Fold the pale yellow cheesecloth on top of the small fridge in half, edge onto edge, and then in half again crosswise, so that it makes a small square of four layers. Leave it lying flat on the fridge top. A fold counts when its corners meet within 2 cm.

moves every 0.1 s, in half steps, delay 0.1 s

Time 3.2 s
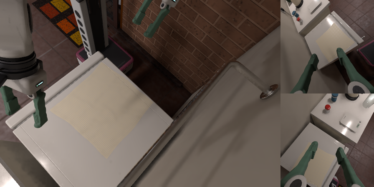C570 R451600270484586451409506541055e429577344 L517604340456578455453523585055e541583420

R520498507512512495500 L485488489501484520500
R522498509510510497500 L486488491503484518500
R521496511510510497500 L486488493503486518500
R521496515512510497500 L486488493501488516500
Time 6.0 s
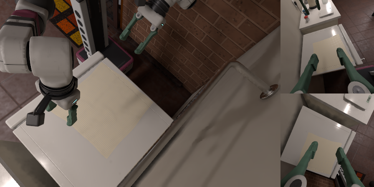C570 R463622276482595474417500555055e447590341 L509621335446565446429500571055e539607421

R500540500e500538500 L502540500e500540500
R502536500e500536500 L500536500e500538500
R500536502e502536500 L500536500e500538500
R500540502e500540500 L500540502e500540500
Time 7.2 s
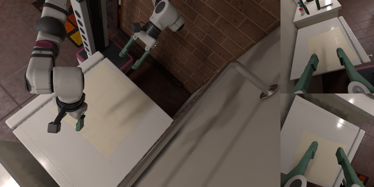C570 R463649276482595474417500555055e447616341 L509648335446565446429500571055e539633420

R500538502e500538500 L500538500e500538500
R500536500e500536500 L500538500e500538500
R500536500e502534500 L500536500e500538500
R500536502e502536500 L500536502e502538500
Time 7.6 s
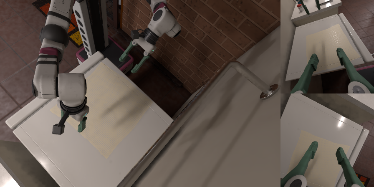C570 R463657276482595474417500555055e447625341 L509656335446565446429500571055e539642420

R500532502e502532500 L500530502e502534500
R500522500e504524500 L500522500e502526498
R500512500 L500514500
hold
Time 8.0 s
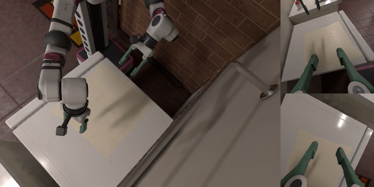C570 R463664276482595474417500555055e448632341 L509662335446565446429500571055e539649420

R500500502
hold
hold
hold
R500506500e502504500 L500504500e502506500
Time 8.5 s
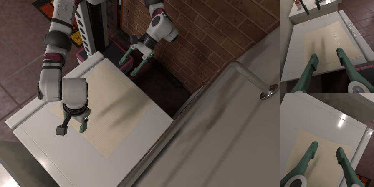C570 R463664276482595474417500555055e447633341 L509662335446565446429500571055e539650420

R500516500e502514500 L500516502e502518500
R500528500e500528500 L502528500e502530500
R500542500e500540500 L502542500e500540500
R500552500e498548500 L500552500e500550502
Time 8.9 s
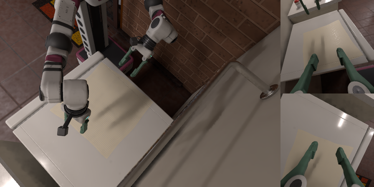C570 R463667276482595474417500555055e448636341 L509666335446565446429500571055e539653420

R500550500e498546500 L498550500e498548502
R500538502e500538500 L500538500e500538500
R500534502e500534500 L500534502e502536500
R500532502e500532500 L500534502e500536500
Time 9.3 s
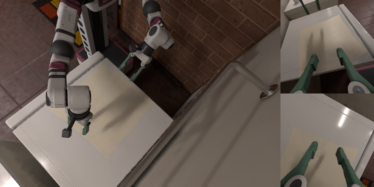C570 R463679276482595474417500555055e447648341 L509677335446565446429500571055e539665420

R500534502e500534500 L500534500e500536500
R500538500e502536500 L500538500e500538500
R500538500e502536500 L500538500e502538500
R502538500e502536500 L500538500e500538500
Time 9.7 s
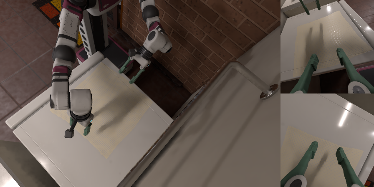C570 R463686276482595474417500555055e447655341 L509685335446565446429500571055e539671420

R500536502e500536500 L500536500e500536500
R500526502e502528500 L500526502e502530500
R500512500e504514500 L500512502e502518498
hold
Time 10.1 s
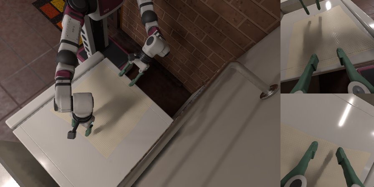C570 R463693276482595474417500555055e447662341 L509692335446565446429500571055e539679420

hold
hold
hold
hold
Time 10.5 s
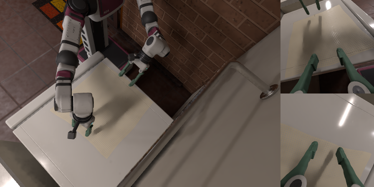C570 R463694276482595474417500555055e448663341 L509692336446565446429500571055e539680420

hold
R500502502 L500502500
hold
R498504500e502502500 L500504500e500506500
R500506500 L500506500
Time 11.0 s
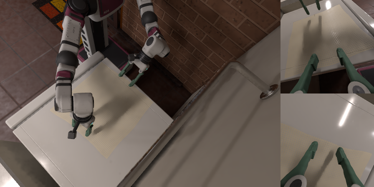C570 R463694276482595474417500555055e447663341 L509693335446565446429500571055e539680420

R500506500e502506500 L502506500e502508500
R500506500 L500506502
R500508502 L500508502
R500508502e500506500 L500508500e500508500
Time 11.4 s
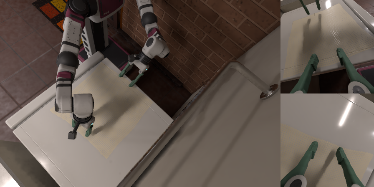C570 R463696276482595474417500555055e448665341 L509694335446565446429500571055e539682420

R500510500e502508500 L500510500e500510500
R500510500e502508500 L500510500e500510500
R500508500e502508500 L500508500e500510500
R500508502 L500508500
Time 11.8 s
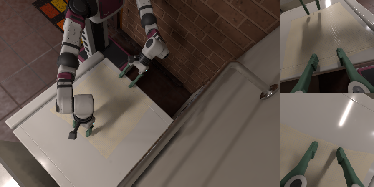C570 R463698276482595474417500555055e448667341 L509696335446565446429500571055e539684420

R500508502e500508500 L500510502e500510500
R500510500e502506500 L500510502e500512500
R500510500e502508500 L500508500e500510500
R500508500 L500508500
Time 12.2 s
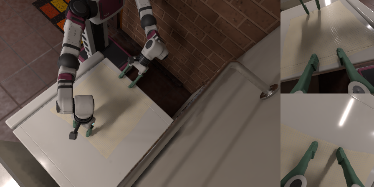C570 R463700276482595474417500555055e448669341 L509698336446565446429500571055e539686420

R500506500e500506500 L500508500e500508500
R500500500 L500498500
hold
hold
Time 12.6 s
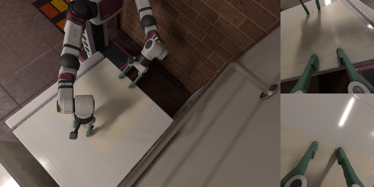C570 R463700277482595474417500555055e448670341 L509699336446565446429500571055e539686420

hold
hold
L500502500
R500504500 L500504500
R500506500 L500506500
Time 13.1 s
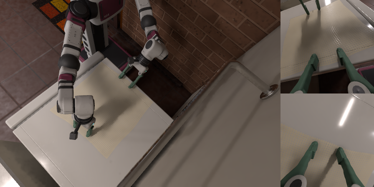C570 R463700276482595474417500555055e448670341 L509699335446565446429500571055e539686420

R500508500 L500508500
hold
hold
hold
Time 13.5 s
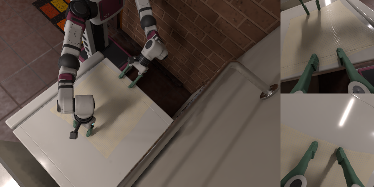C570 R463700277482595473417500555055e448670341 L509699336446564446429500571055e539687420

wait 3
R500510498502500500495 L500506498500500498495
hold
R500508498
L500508496
L502508496
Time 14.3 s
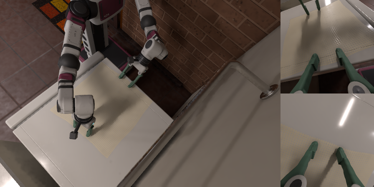C570 R463700277482595473417500555054e448670341 L509699336446564446429500571050e539687420

hold
R500510498500500500496 L502508496502500500496
hold
L502506496500500498500
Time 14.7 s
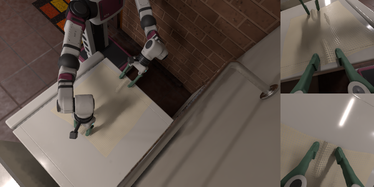C570 R463700277482595473417500555046e447670341 L509699336446564446429499571046e539687420

hold
R500508496502500500496 L500508496500500500496
R500510496
hold
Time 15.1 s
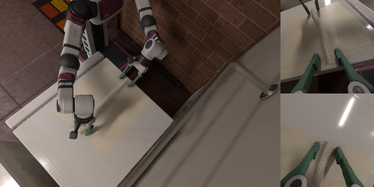C570 R463700277482595474417500555043e448670341 L509699336445564446430500571043e539687420

hold
R500510496500500500496 L502508496502500498496
hold
hold
hold
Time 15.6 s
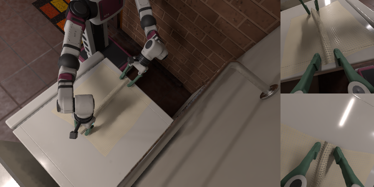C570 R463700277483595473417500555039e447670341 L509699336446565446430500571039e539687420

R500508496502500500496 L502508496500500500495
R500510496
hold
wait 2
L502510496
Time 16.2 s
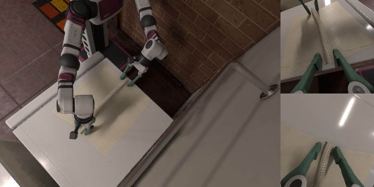C570 R463700277483595474416500555035e448670341 L509699336445564446430500571034e539687420

R500510496500500500495 L502510496502500498497
L502508496
L502508496500498498497
hold
hold
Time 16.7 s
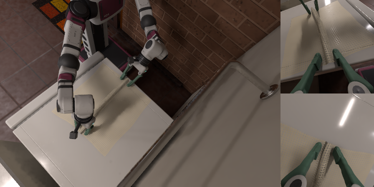C570 R463700277483595473416500555032e447670341 L509699336446564446429500571031e539687420

hold
R500508496500502500497 L502510496502500500495
R500510496
L502508496
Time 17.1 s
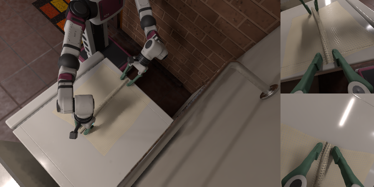C570 R463700277483595473417500555027e447670341 L509699336446564446429500571027e539687420

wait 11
R500512496
hold
R500510496502500500500
hold
hold
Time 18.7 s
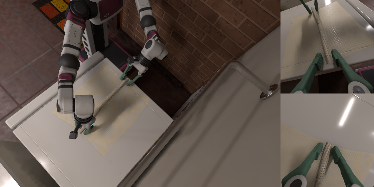C570 R463700277482595474417500555027e448670341 L509699336446564446429500571026e539687420

hold
hold
hold
hold
hold
hold
hold
hold
hold
L502510496
hold
L502508496
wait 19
R500510496500500500495 L502508496500500498496
hold
L502510496
hold
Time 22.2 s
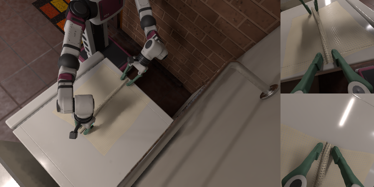C570 R463700277483595473417500555027e447670341 L509699336446564446429500571026e539688420

L502508496
hold
R502510496502500500497 L502508496502500498496
hold
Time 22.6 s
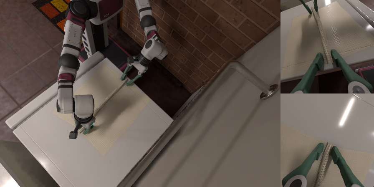C570 R463700277483595473417500555022e447670341 L509699336446564446429500571022e539688420

hold
hold
hold
hold
hold
hold
hold
L502510496
hold
L504508496
hold
R500510496
hold
hold
hold
hold
hold
hold
hold
hold
R500508496
hold
R500510496
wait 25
R500508496500500502495 L502510496500500500496
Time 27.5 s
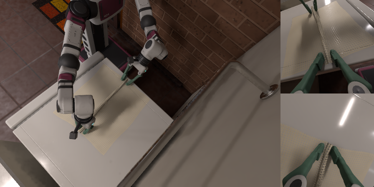C570 R463701277483595474417500555019e448670341 L509699336446565446430500571018e539687420

hold
R500510496 L502508496
hold
hold
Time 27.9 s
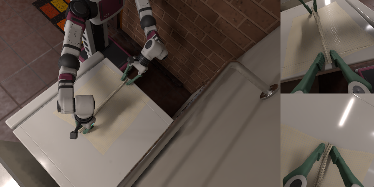C570 R463701277482595473417500555014e448670341 L509699336446564446430500571015e539688420

hold
R500510498
hold
hold
hold
hold
L502508496
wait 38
R500512496502500500497 L502508496502500498496
hold
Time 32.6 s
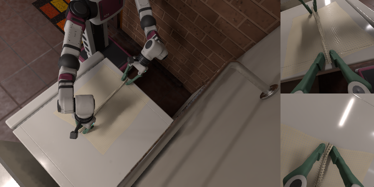C570 R463701277482595473417500555014e448670341 L509699336446564446430500571015e539687420

R500510496
hold
hold
hold
